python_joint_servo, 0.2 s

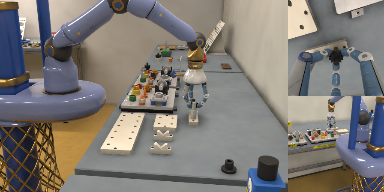R joints 17 51 31 81 -29 56 -25, 608 17 40, 0 0 -100, 71 71 0, 25, tips 0 -20 146, 18 11 146, -18 11 145. Torso joints 531. Base. Camera 578 -1182 446, -14 94 -30, 99 14 -1
arm.servo_j([0.302, 0.884, 0.538, 1.415, -0.501, 0.981, -0.431])
arm.gripper.move(0.025)
arm.move_thumb(0.000, -0.020, 0.146)
arm.move_index(0.018, 0.011, 0.146)
arm.move_middle(-0.018, 0.011, 0.145)
torso.move(0.531)
base.move(0.000, 0.000, 0.000)

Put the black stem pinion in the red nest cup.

arm.servo_j([0.304, 0.873, 0.542, 1.412, -0.495, 0.993, -0.435])
arm.gripper.move(0.010)
arm.move_thumb(0.000, -0.003, 0.138)
arm.move_index(-0.002, -0.002, 0.134)
arm.move_middle(0.002, -0.001, 0.134)
